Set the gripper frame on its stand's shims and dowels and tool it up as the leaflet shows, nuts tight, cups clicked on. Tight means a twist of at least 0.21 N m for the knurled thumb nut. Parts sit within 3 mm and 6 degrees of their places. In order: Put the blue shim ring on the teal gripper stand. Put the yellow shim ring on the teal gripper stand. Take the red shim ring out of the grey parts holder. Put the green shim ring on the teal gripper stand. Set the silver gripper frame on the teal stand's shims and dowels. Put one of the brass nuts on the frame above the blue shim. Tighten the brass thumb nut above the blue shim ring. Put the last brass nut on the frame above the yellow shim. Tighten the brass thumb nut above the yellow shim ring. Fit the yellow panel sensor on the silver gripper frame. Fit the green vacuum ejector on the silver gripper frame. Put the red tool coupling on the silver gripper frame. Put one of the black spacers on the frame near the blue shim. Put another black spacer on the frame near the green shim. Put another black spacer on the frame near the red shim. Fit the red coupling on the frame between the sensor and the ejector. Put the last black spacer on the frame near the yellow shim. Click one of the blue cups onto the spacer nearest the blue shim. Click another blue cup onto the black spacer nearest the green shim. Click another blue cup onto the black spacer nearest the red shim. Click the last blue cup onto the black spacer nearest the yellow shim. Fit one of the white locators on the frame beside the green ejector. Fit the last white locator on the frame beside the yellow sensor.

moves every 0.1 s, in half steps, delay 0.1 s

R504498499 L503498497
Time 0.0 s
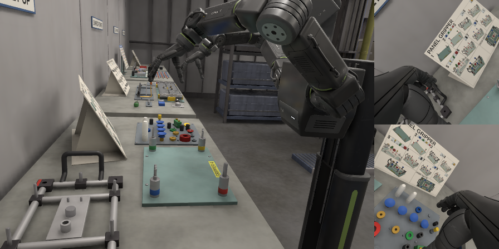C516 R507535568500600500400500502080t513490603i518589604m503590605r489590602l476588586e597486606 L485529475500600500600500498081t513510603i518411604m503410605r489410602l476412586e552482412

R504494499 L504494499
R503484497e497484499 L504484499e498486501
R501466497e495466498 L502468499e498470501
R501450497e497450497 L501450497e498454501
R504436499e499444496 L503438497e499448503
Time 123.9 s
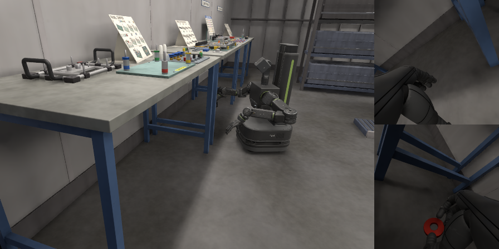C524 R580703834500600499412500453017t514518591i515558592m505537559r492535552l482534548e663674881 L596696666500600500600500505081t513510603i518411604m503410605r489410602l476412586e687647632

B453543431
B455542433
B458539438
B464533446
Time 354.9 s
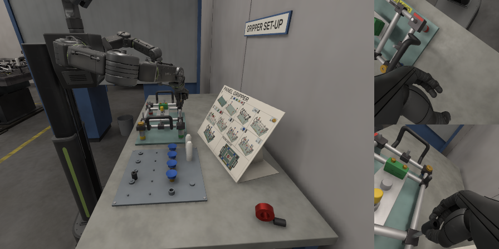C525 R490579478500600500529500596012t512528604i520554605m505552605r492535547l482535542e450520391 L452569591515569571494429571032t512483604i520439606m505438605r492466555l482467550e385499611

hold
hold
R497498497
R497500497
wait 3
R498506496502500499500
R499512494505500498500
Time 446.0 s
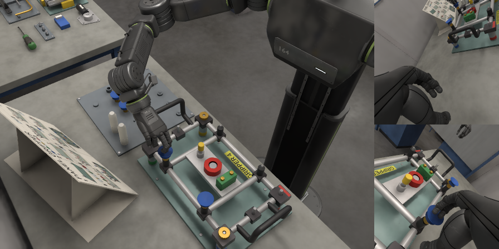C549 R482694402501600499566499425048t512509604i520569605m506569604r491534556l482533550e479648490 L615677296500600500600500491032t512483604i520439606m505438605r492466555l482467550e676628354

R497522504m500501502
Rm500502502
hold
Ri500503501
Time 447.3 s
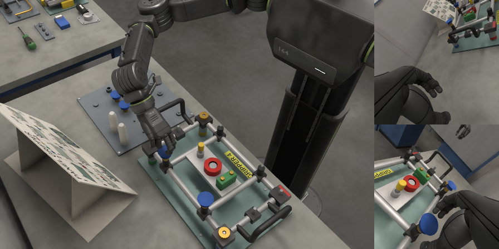C549 R486691398500600500566500425049t512509604i520570605m505571606r491534556l482533550e479647487 L615677296500600500600500491032t512483604i520439606m505438605r492466555l482467550e677628354

R509512493
R504518499
R502522502
R501524504
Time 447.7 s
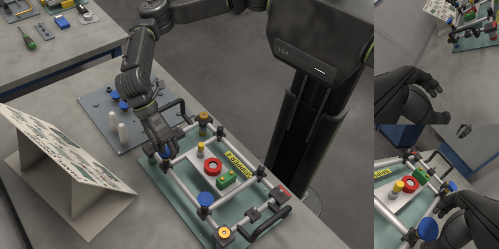C549 R487694396500600500566500425049t512509604i520570605m505571605r491534556l482533550e479648485 L615677296500600500600500491032t512483604i520439606m505438605r492466555l482467550e677628354

R499522504
R499516504
R500510502
hold
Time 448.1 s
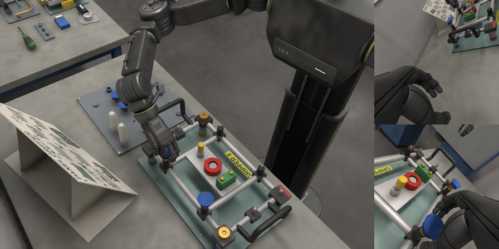C549 R487697396500600500566500425049t512509604i520570605m505571605r491534556l482533550e479650485 L615677296500600500600500491032t512483604i520439606m505438605r492466555l482467550e677628354

hold
Rt500503500i500497500m500497500
Rt500505500i500494500m500495500
Rt500505500m500495500
Rt500505500i500495500m500495500
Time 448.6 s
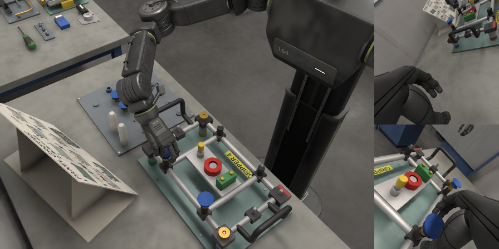C549 R487698396500600500566500425045t512511604i520568605m505568605r491534556l482533550e480650485 L615677296500600500600500491032t512483604i520439606m505438605r492466555l482467550e677628354

Rt500504500i500495500m500495500
Rt500504500m500495500
Rt500504500i500496500m500495500
Rt500501500i500501500m500499499
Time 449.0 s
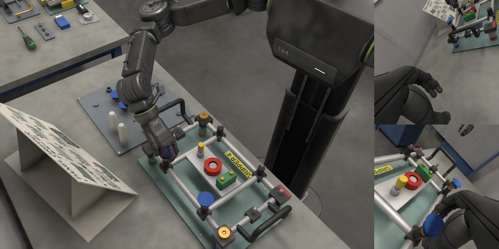C549 R487698396500600500566500425033t512516605i520562605m505562605r491534555l482533550e480650485 L615677296500600500600500491032t512483604i520439606m505438605r492466555l482467550e677628354

Rt500503500i500499500m500498499r500500499
Rt500505500i500498500m500498499r500500498l500500498
Rt500505499m500496499r500500497
R499494504i499496499
R499490504t501505499m500495499r500500498l501500498
Rr500500498
Ri500497500r500501498
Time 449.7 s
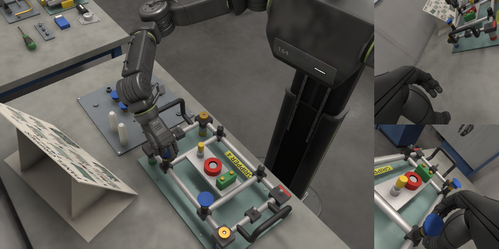C549 R487698396500600500566500425032t512517604i520562605m506562605r491534553l482533548e480650485 L615677296500600500600500491032t512483604i520439606m505438605r492466555l482467550e677628354

Rl500501499
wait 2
Rt500503499m500496499
Rt500501500i500499500m500499500
Rt500499500i500501500m500501500
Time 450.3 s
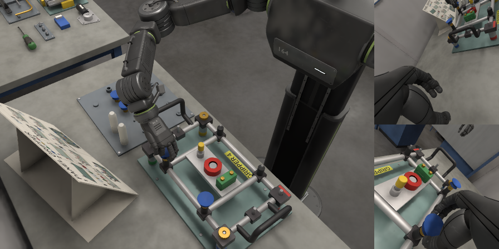C549 R487697396500600500566500425033t513516604i520562606m506563606r491535551l482534546e480650485 L615677296500600500600500491032t512483604i520439606m505438605r492466555l482467550e677628354

Rt500499500i500502500m500501500
Rt500498500i500502500m500502500
Rt500498500i500502500m500502500
Rt500495500i500505500m500505499r500500501l500499501
Rt500494500i499506500m500506499r500500502l500499502
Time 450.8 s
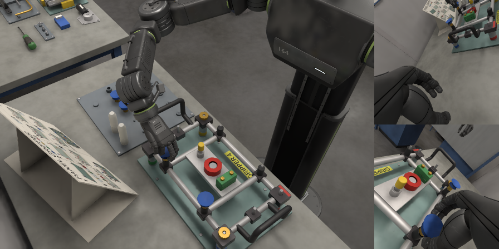C549 R487697396500600500566500425038t513514604i521565606m506566606r491535551l482534546e479650485 L615677296500600500600500491032t512483604i520439606m505438605r492466555l482467550e677628354

Rr500499503
Rm500502500l501499502
R502498502r500500502l500500501
R502488502r500500502l500500501
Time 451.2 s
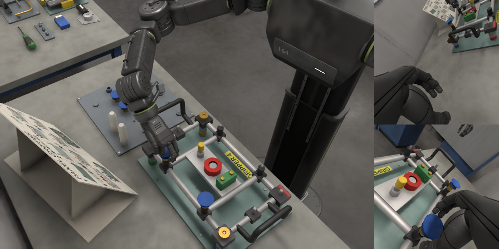C549 R487697396500600500566500425050t513509604i520571606m506571606r492534554l482532548e479650485 L615677296500600500600500491032t512483604i520439606m505438605r492466555l482467550e677628354

R501478504l500500501
R499464508500502500500
R494456513500504500500
R483456532500508500500
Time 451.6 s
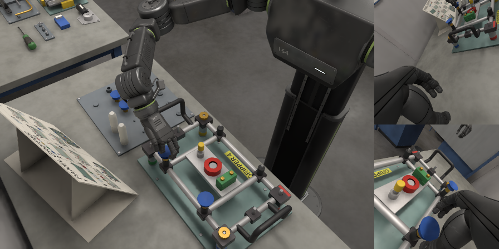C549 R487693397500600500566500425050t513508604i520571606m506571606r492534555l482532549e479648486 L615677296500600500600500491032t512483604i520439606m505438605r492466555l482467550e677628354

R471464556500512500500
R457476584500516500500
R445486605500520500500e507474600
R437496616500524500500
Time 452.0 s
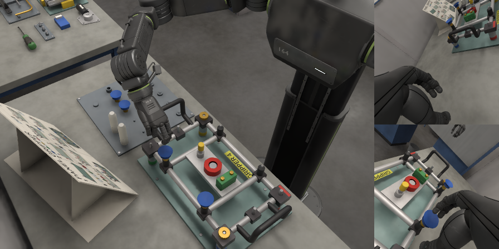C549 R480687409500600500559500419050t513508604i520571606m506571606r492534555l482532550e479644499 L615677296500600500600500491032t512483604i520439606m505438605r492466555l482467550e677628354

R435504621500524500500
R434510623500524500500
R434518625500524498500
R434526623500526500500
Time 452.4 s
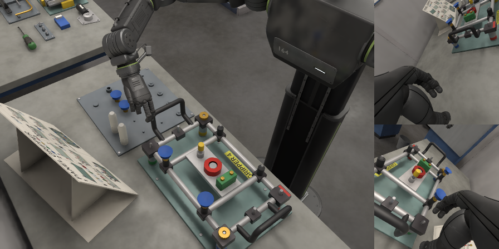C549 R470688427500600499547500412050t513508604i520571606m506571606r492534555l482532550e482641514 L615677296500600500600500491032t512483604i520439606m505438605r492466555l482467550e676628354

R435532621502526500500
R437542620502526500500
R439550616502524500500
R442562610500524500500
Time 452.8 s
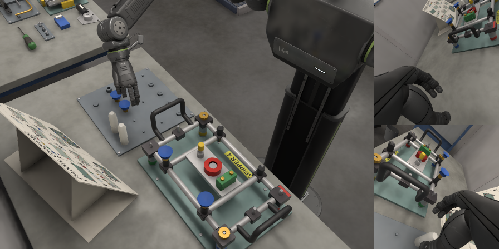C549 R459694448500600500533500406050t513508604i520571606m506571606r492534555l482532550e488636528 L615677296500600500600500491032t512483604i520439606m505438605r492466555l482467550e676628354

R446572603500524500500
R454584586502524500500
R465588567502522500500
R479582545502518502500
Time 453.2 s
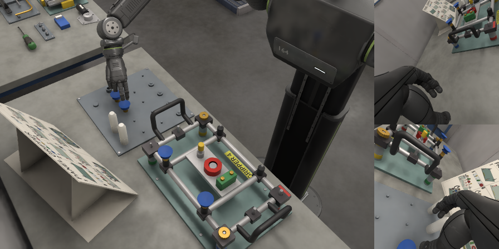C549 R450707465501600500519499402050t513508604i520571606m506571606r492534555l482532550e492634534 L614677296500600500600500491032t512483604i520439606m505438605r492466555l482467550e676628354

R490572527502514502500
R496552512500510502500
R499532504
R502516502
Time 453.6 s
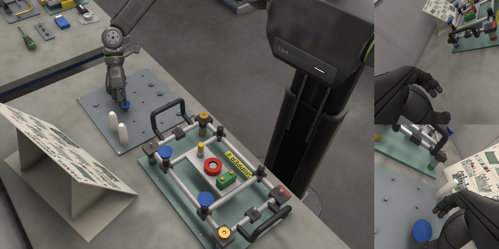C549 R447719469500600500511500401050t513508604i520571606m506571606r492534555l482532550e491638533 L614677296500600500600500491032t512483604i520439606m505438605r492466555l482467550e676628354

hold
hold
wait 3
R502506500
R502514500
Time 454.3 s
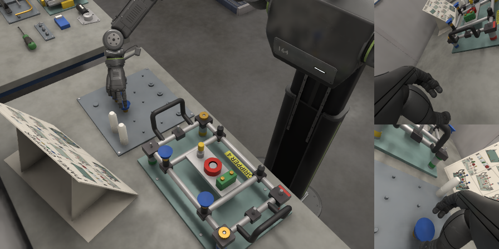C549 R447720469500600500511500401050t513508604i520571606m506571606r492534555l482532550e491639532 L614677296500600500600500491032t512483604i520439606m505438605r492466555l482467550e676628354

R502524500
R500528502
R500528502
R502524500t500503500i500499499m500497499e492508487
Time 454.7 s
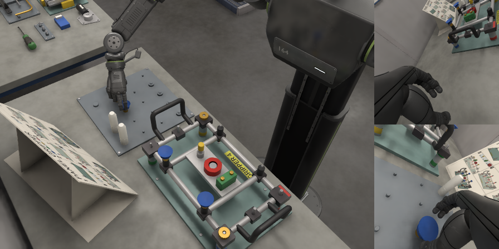C549 R447724469500600499511499401050t513508604i520571606m506571606r492534555l482532550e491641531 L614677296500600500600500491032t512483604i520439606m505438605r492466555l482467550e676628354

R502516502t500505500i500497499m500495499e495504491
R500508500i500496500m500495500
Rt500505500i500495500m500495500
Rt500504500i500495500m500496500
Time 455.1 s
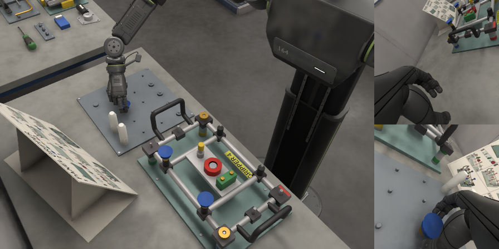C549 R447727469500600500511500401042t513513604i520568605m506566605r492534555l482532550e490642529 L614677296500600500600500491032t512483604i520439606m505438605r492466555l482467550e676628354

Rt500504500i500495500m500495500
Rt500504500i500495500m500495500
Rt500504500i500495500m500495500
R502498502t499499500i500495500m500495500
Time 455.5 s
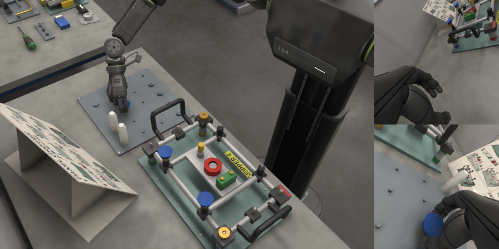C549 R447727469500600500511500401032t513516605i520562605m506561605r492534555l482532550e490642529 L614677296500600500600500491032t512483604i520439606m505438605r492466555l482467550e676628354

R502490502t500503500i500499500m500499500
R502478502t500506499m500499499r500500498l500501499
R504456501l501501498
R507436497500498500500t500507499i500497499m499497499r500500497
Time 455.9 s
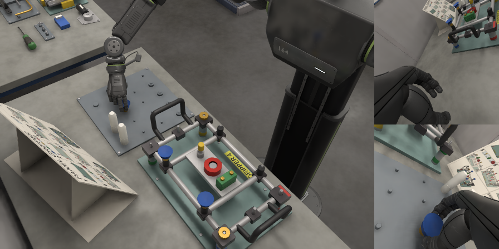C549 R447726469500600500510500401031t513516605i520561606m506560605r492534555l482533549e490641530 L614677296500600500600500491032t512483604i520439606m505438605r492466555l482467550e676628354

R516414490500494500500i500496499l501500498
R525400482500492500500m500496499r500500498l500500498
R543392470500492500500t501505499r500501498
R557392460500492498500
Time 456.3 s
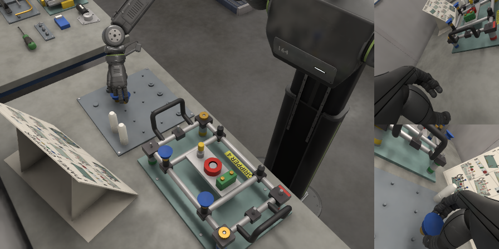C549 R450710467499600500514500401029t513518604i520561605m505560605r492534552l482533546e493633536 L614677296500600500600500491032t512483604i520439606m505438605r492466555l482467550e676628354

R570400450500492498500
R582410444500492498500
R589420435500492500500
R594430432498492500500
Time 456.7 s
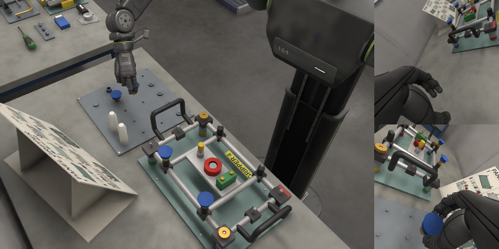C549 R460695459500600500518500402029t513519604i520560605m506559605r492535551l482533546e495628538 L614677296500600500600500491032t512483604i520439606m505438605r492466555l482467550e676628354

R598440428498490498500
R602448427498490498500
R605454423498490498500
R605460423498492498500
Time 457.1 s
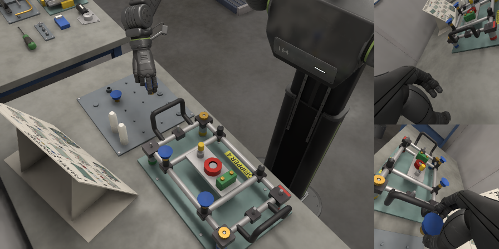C549 R477684447499600500523500403028t513519604i520560605m506559605r492535551l482533546e494628538 L614677296500600500600500491032t512483604i520439606m505438605r492466555l482467550e676628354

R607466424498492498500
R607472424500492500500e458536435
R609478422500490500500
R607482422498490500500
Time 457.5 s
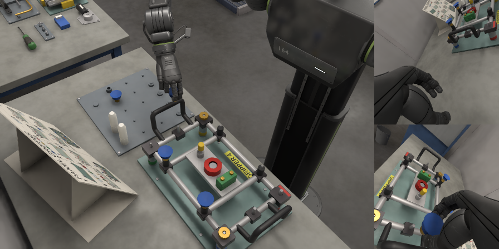C549 R495678433500600500527500404028t513519604i520560605m506559605r492535551l482533546e488634529 L614677296500600500600500491032t512483604i520439606m505438605r492466555l482467550e676628354

R609486422498492498500
R609492422498492498500
R609496422498492500500
R609500422498492500500
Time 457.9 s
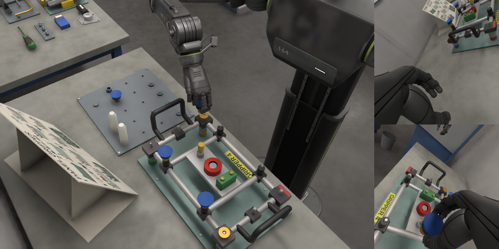C549 R516676417500600501533501406028t513519604i520560605m506559605r492535551l482533546e480644504 L614677296500600500600500491032t512483604i520439606m505438605r492466555l482467550e676628354

R609508422498492500500e497538350
R609514422498492500500e505522353
R607524424498490500500e514512358
R602530427498490500500e527516367
